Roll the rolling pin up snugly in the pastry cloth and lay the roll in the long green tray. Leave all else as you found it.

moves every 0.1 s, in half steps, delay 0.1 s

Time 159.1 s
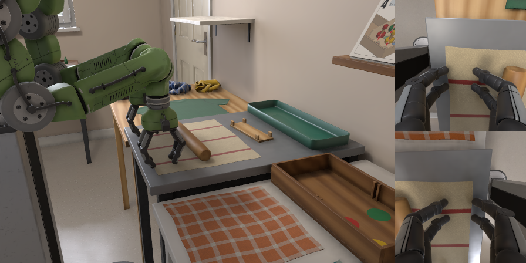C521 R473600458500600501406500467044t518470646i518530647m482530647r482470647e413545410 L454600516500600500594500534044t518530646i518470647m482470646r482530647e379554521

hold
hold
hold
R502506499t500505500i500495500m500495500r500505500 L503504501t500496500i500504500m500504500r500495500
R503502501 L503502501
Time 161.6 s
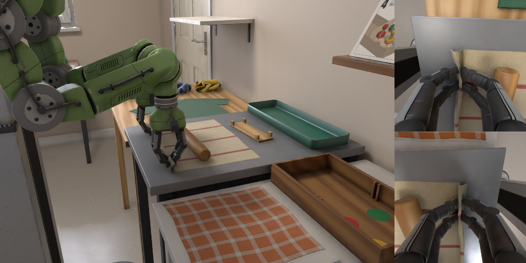C521 R478600460500600501406500467000t518494648i518510649m482507649r482491648e417547414 L458601517500600500594499534000t518506647i518491647m482492647r482508646e383555520

Rt500511495i500485494m500485493r500513494 Lt500499499i500504499m500506499r500494499
Rt500522489i500471484m500470482r500528484 Li500502499m500508499r500493499
Rt500531481i500459471m500458469r500540471 Lt500496498i500505498m500504498r500496498
Rt500532479i500457469m500456466r500542469 Lt500485494i500520491m500519490r500481491
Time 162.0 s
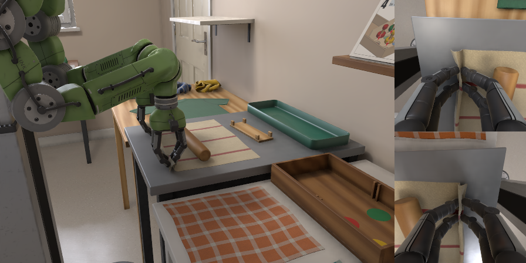C521 R478600459500600501406500467000t518495648i518510648m482507649r482491648e417547414 L458600517501600500594499534000t518507647i518491648m482493649r482508648e384555520

R502502499 L500502500t500475487i500533480m500533479r500467479
R508490502500498493500r500541470 L505490501501500495500t500469479i500542469m500542468r500459469
R517478506503498486500 L509476504504498488500
R524468509506496483500 L514468503506496483500t500470480m500542469
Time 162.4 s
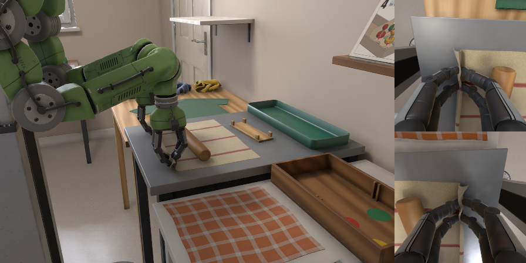C521 R479599460503600501406503466000t518495648i518510647m482506648r482492648e417547413 L459599518503600501594497534000t518505647i518492647m482493648r482507647e383555520

R529468510508496481500 L516468504508496481500
R533468513507496480500 L523468507508496479500r500460470
R539472514507496477500 L528470511508496479500
R541476515509494476500 L533478513508494479500
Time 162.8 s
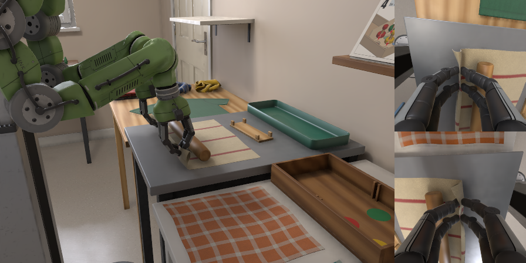C521 R486592462516598507408518464000t518495648i518509647m482507648r482491648e416547413 L464592519517598507592482536000t518505647i518492647m482493648r482507647e381555521

R544482515510494478500 L536484513510494478500
R546488514508496479500 L537488511510496478500
R543496514509496480500 L535494512507498480500
R539500514508496481500 L535500512506498483500
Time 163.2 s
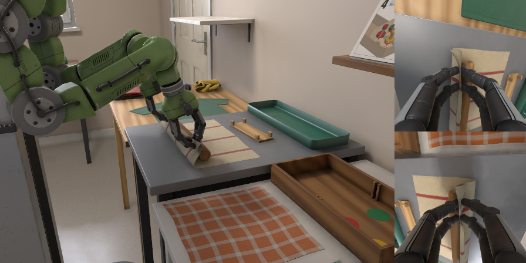C521 R496589466531594513413533463000t518495648i518509647m482506648r482491648e416548413 L471589522531594514587466537000t518505647i518491647m482493647r482507647e380556522

R536502513506498483500 L532502511507498484500
R532506511507498484500 L527508510508498486500
R526508508506498487500m500457467 L521510508506498487500
R514508503504500491500 L512508504
